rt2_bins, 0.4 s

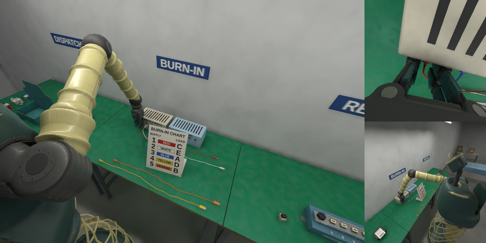R 811 -145 64, 0 0 -100, -32 -95 0, 24. Base. Camera -126 -536 945, 76 4 -65, 10 -99 5

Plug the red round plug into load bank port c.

0 123 128 142 128 128 130 200 128 128 128
